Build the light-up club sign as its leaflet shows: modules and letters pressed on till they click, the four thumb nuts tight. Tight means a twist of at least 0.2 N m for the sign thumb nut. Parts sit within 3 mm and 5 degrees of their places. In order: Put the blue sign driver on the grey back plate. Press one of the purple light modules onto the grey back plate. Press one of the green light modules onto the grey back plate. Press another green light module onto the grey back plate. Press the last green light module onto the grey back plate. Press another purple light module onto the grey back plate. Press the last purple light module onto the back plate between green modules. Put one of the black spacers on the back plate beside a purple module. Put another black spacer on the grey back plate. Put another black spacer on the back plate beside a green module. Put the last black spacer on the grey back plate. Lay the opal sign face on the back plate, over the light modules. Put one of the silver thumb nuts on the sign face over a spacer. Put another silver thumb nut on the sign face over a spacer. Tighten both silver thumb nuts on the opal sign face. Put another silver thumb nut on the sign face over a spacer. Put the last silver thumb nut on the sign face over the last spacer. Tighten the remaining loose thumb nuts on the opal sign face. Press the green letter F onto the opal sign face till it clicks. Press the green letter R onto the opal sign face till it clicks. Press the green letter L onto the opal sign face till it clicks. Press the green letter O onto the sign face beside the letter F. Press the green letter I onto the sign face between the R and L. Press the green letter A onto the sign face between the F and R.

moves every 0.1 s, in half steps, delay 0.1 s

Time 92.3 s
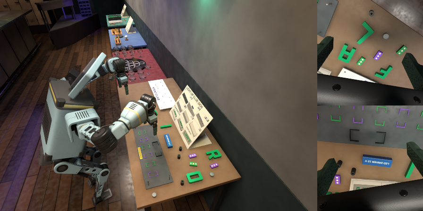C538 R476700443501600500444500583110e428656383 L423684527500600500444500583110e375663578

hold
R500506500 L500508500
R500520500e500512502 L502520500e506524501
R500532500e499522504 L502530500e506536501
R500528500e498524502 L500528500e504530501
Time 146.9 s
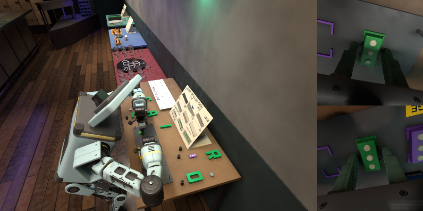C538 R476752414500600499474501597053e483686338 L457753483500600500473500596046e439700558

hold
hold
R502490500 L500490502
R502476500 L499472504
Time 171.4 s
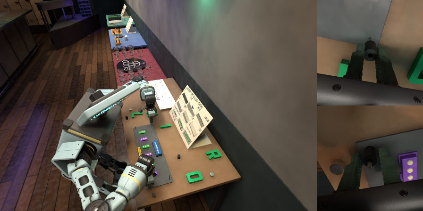C538 R474750379501600500473500596029e433687314 L474742503499600500472500596018e446694575

hold
hold
hold
L500516500
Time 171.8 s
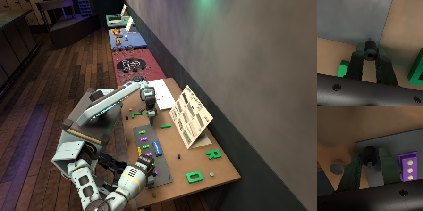C538 R474750379501600500473500596029e433687314 L474743503499600500472500596018e446694575

L498532500
L498532500
L498526502
L498518502
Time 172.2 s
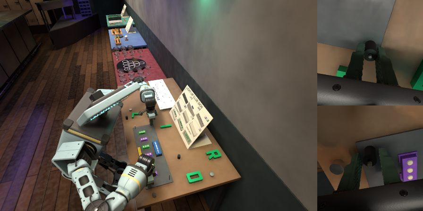C538 R474750379501600500473500596029e433687314 L474749503500600500472500596018e446697575

L498512500
L498508500
hold
hold
L500500500500500500500
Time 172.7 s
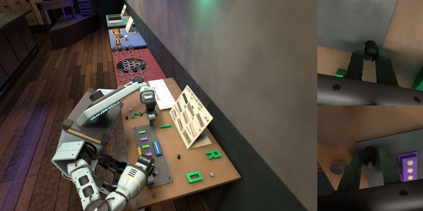C538 R474750379501600500473500596029e433687314 L474750503500600500472500596018e446698575

hold
hold
hold
R500500500500500500513 L500500500500500500523
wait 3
R500494500 L500496500
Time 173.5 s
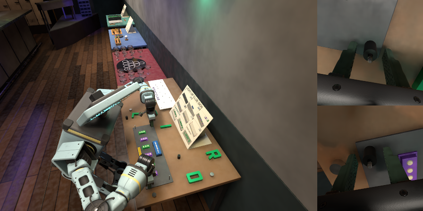C538 R474750379501600500473500596042e433687314 L474750503500600500472500596041e446698575

R500478500 L500486500
R504460499 L500474500500500502500
R509442494500502500500 L500458500
R524440483500506500500 L497450495500502500500
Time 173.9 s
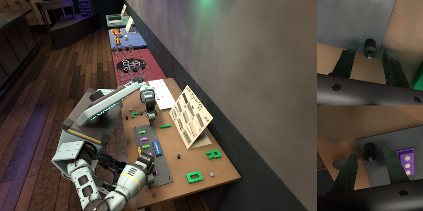C538 R475742378501600500473500596042e432684314 L474744503499600500472500596041e446696575

R549460461500510500500 L490452480500506500500
R570482447500514500500e503490505 L483464462502512500500
R578496441500516502500 L480480447502516500500
R580500441500516500500 L478492440500516500500
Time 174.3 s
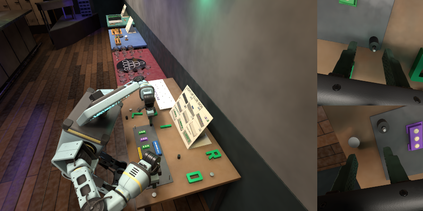C538 R486736370501600500481500598042e433682315 L471737497500600501479499598041e452692570

R578504441500516500500 L474500439498518500500e542486456
R577506443498516500500 L474504439500518500500e545492452
R577508443498516498500 L474504439500518500500e544494446
R578510441500516500500 L474506439500518502500
